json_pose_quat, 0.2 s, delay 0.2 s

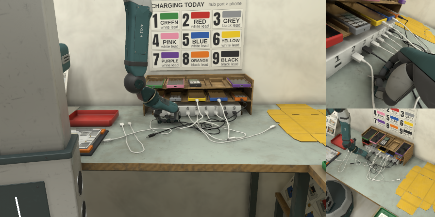R 246 -423 816, 36 -4 -93, -10 -99 0, 0, tips 18 35 107, 18 58 108, 7 43 74. Base. Camera -742 -263 1178, 95 -14 -29, -15 -99 -3
{"arm": {"position": [0.246, -0.423, 0.816], "rotation": [0.011, 0.982, -0.049, 0.185], "gripper": 0.000, "thumb": [0.018, 0.035, 0.107], "index": [0.018, 0.058, 0.108], "middle": [0.007, 0.043, 0.074]}, "base": [0.000, 0.000, 0.000]}

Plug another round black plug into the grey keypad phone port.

{"arm": {"position": [0.238, -0.426, 0.815], "rotation": [0.032, 0.961, -0.118, 0.250], "thumb": [0.018, 0.037, 0.105], "index": [0.019, 0.053, 0.107], "middle": [0.007, 0.043, 0.069]}}
